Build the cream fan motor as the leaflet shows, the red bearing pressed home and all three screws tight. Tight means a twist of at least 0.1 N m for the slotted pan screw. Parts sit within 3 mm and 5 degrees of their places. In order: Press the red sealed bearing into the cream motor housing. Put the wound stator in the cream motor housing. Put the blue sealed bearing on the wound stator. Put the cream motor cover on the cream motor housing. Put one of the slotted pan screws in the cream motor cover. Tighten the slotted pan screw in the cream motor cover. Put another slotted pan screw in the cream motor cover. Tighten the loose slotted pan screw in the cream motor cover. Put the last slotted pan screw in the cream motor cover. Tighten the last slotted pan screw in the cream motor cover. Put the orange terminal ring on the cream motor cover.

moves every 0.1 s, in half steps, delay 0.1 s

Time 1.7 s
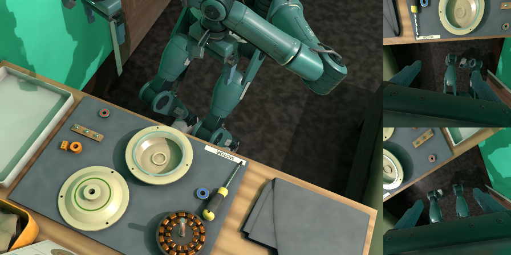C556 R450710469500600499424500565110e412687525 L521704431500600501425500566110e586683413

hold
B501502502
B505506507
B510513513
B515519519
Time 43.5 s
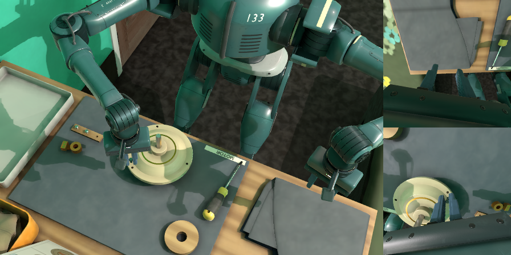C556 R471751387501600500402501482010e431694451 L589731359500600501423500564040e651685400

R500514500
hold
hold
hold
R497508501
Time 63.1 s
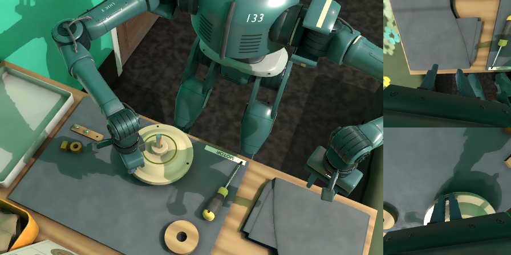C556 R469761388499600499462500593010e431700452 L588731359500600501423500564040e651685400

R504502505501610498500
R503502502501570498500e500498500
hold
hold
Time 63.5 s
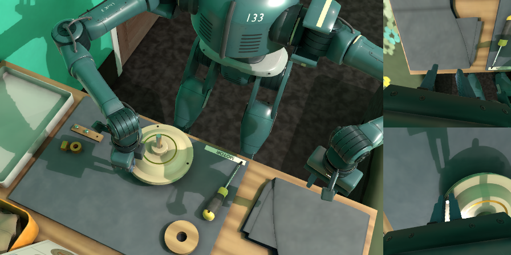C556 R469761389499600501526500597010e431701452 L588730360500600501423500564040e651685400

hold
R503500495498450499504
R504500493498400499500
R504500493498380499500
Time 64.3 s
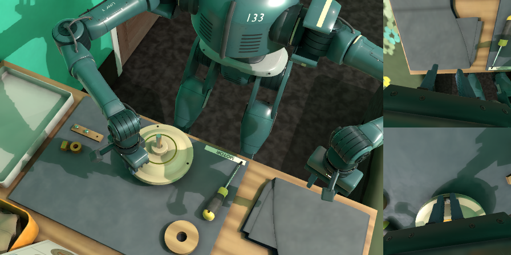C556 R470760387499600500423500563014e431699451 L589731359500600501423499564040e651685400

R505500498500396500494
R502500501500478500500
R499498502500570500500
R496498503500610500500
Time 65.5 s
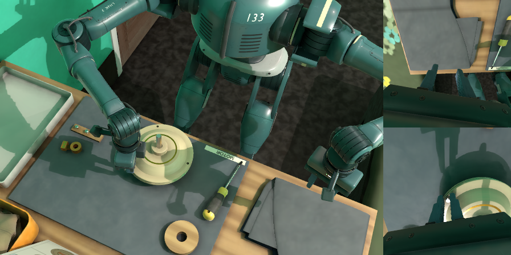C556 R470760389499600500500500600014e431701452 L589731359500600501423499564040e651685400

R501500494501380498500
R502500497498382499500
R504498497498382499500
R504500497500382500500
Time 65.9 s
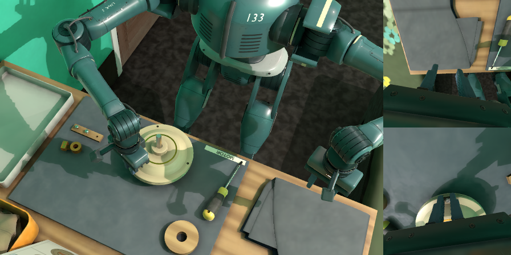C556 R470760388500600499422500563014e431700451 L589731359500600501423499564040e651685400

R504500497500398500494
R501500498500480500500
R497500501500568500500
R496500503500612500500e500500500
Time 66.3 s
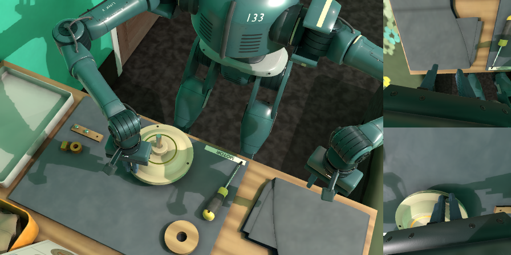C556 R471760387500600499404500529010e432699451 L589731359500600501423500564040e651685400

R497500505500618500500
R499500506500620500497
R500500504502618501500
R502502505502620501500
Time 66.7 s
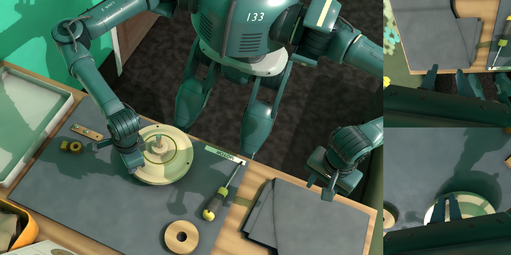C556 R470760388499600499462500593010e431700452 L588731359500600501423500564040e651685400

R503502504500602500504
R503500499499520497500
R500500496498430499500
R500500496500390500500
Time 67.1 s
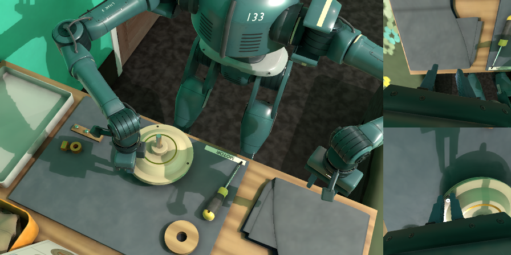C556 R470760388500600500499500600014e431701452 L589731359500600501423499564040e651685400

R502500497500382500500
R503500495500380500500
R503500495500382500500
R505500496500380500500
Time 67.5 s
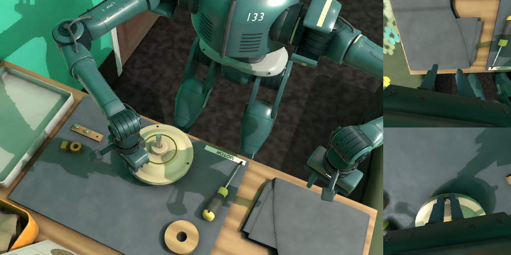C556 R470760387499600499416500554014e432699451 L589731359500600501423500564040e651685400

R505500498501396498494
R502500501500482500500
R496500503500570500500e495494504
R496500503500610500500
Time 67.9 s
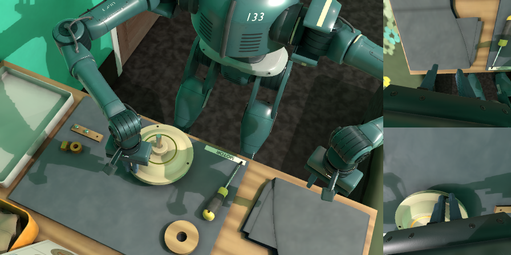C556 R471760387500600499404500529010e432699451 L588731359500600501423500564040e651685400

R496500503500620500500
R498500503500620500497
R500500504500618500500
R500500504500618500500
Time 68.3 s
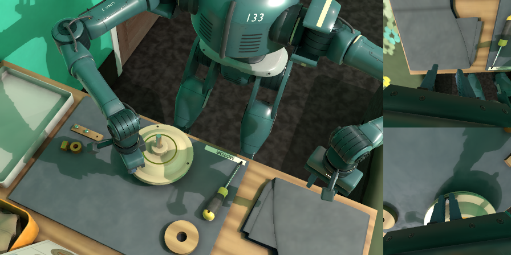C556 R470760388499600500473500596010e431699452 L588730359500600501423500564040e651685400

R503500504500604500504
R503500499500526500500
R500500496500442500500
R500502496498402499500
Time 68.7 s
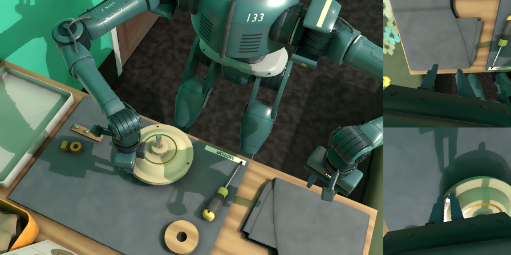C556 R470760389499600500503500600014e431700452 L589731359500600501423499564040e651685400

R500500496498398499500
R500500496500396500500
R502500497500396500500
R504500497500396500500
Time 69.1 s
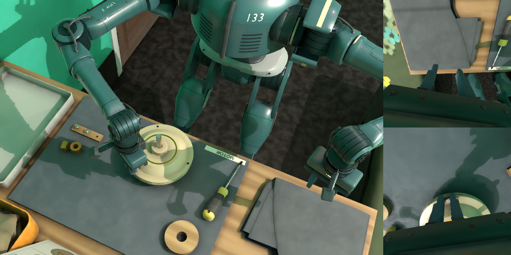C556 R470760388499600499432500573014e431699451 L589731359500600501423500564040e651685400

R504500497500412500494
R501500498500490500500
R497500501500572500500
R496500503500612500500
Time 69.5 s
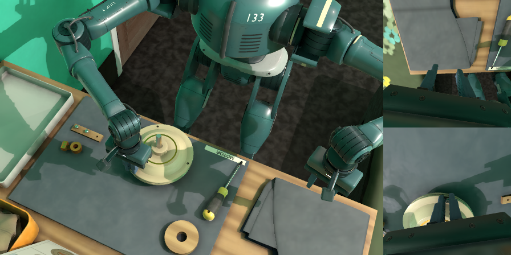C556 R470760387500600499413500549010e431699451 L588731359500600501423500564040e651685400

R498500503500620500500
R500500504500620500497
R500500504500604500504
R502500501500522500500
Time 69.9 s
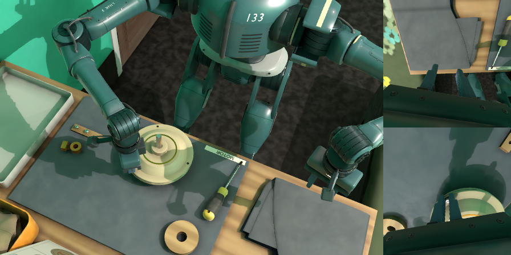C556 R470760388499600500482500598010e431700452 L588731359500600501423500564040e651685400

R502500497500430500500
R501500494500390500500
R503500495501382498500e503490495
R505500496501380498500
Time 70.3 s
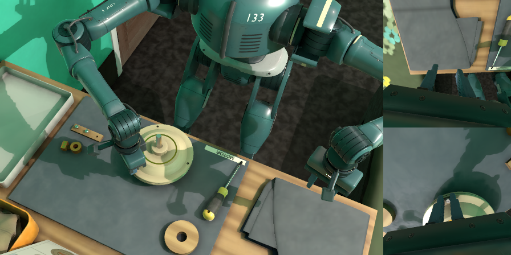C556 R470761388499600500438500579014e431700451 L589731359500600501423500564040e651685400

R504500497498396499494
R500500500500478500500
R497500501500568500500
R496500503500612500500
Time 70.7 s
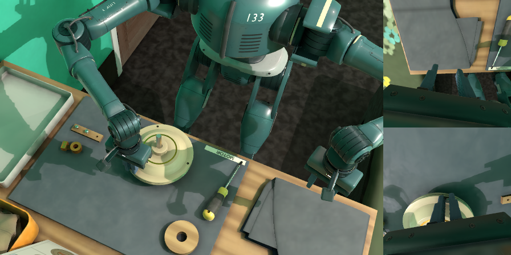C556 R470761387500600500413500549010e431699451 L588731359500600501423500564040e651685400

R498500503500620500497
R500500504500618500500
R500500504500610500500
R501500503500568500500
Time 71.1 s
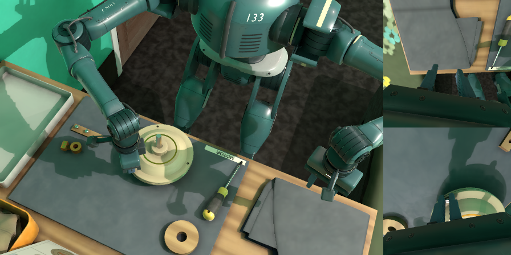C556 R470761388499600500482500598010e431700452 L588731359500600501423500564040e651685400

R502500501500526500500
hold
hold
R502500497500450500504
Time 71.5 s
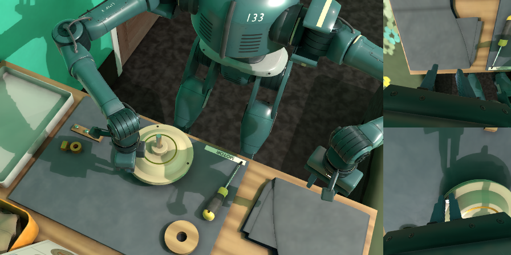C556 R470761389499600500504500600010e431701452 L589731359500600501423500564040e651685400

R504500493500400500500
R504500493500380500500
R503500495498380499500e503490495
R502500497498382499500
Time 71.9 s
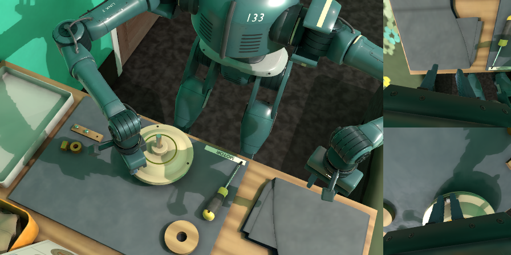C556 R470761388499600500438500579014e431700451 L589731359500600501423499564040e651685400

R502500497500396500494
R500502500500478500500
R499500502500568500500
R498500503500612500500
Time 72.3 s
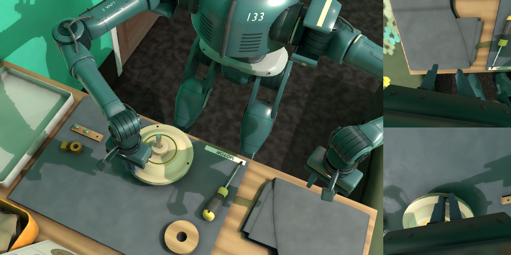C556 R470761387499600499418500558010e431699451 L588731359500600501423500564040e651685400

R498500503500620500497
R500500504500620500500
R501500503500606500504
R503500499501522498500
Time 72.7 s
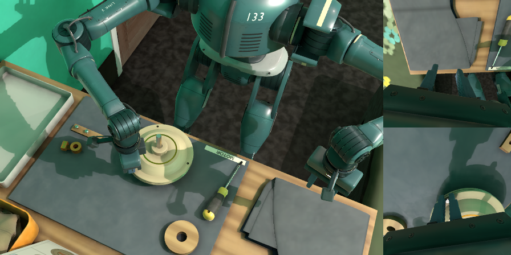C556 R470761388499600500481500598010e431700452 L588731360500600501423500564040e651685400

R502502497501432498500
R502502497498390499500
R502500497498382499500
R503498495500380500500
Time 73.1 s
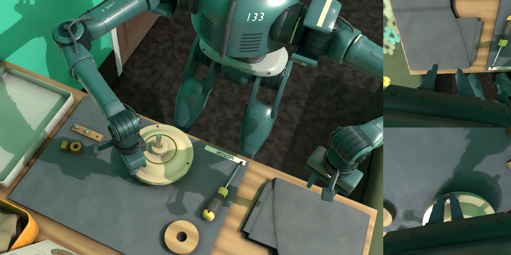C556 R470761388500600499438500579014e431700451 L589731359500600501423499564040e651685400

R505500496500398500494
R502500501500480500500e498490499
R499500502500568500500
R498500503500610500500
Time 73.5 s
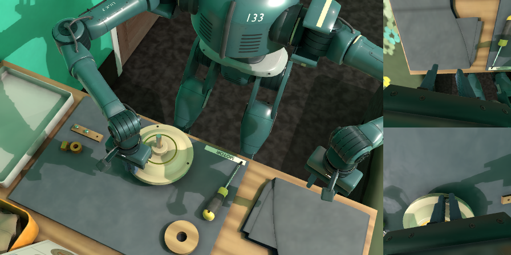C556 R470761387500600499413500550010e431699451 L589731359500600501423500564040e651685400

R498500503500618500497
R500500504500620500500
R502500505500604500504
R503500499500522500500
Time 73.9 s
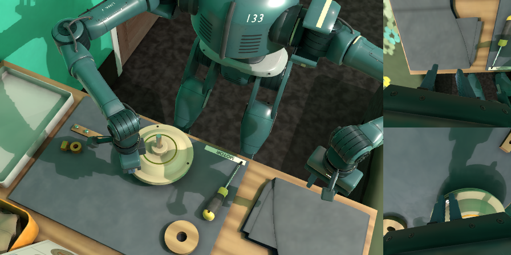C556 R470761388499600500482500598010e431699451 L588730359500600501423500564040e651685400

R502500497500432500500
R501500494500388500500
R503500495499382497500
R504500497501382498500
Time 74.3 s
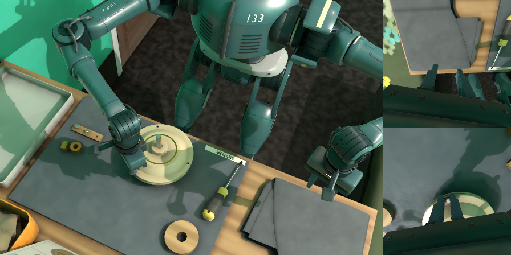C556 R470761388499600500438500578014e431699451 L589731359500600501423500564040e651686400

R504500497500398500494
R501500498500480500500
R497500501500570500500
R496500503499612502500
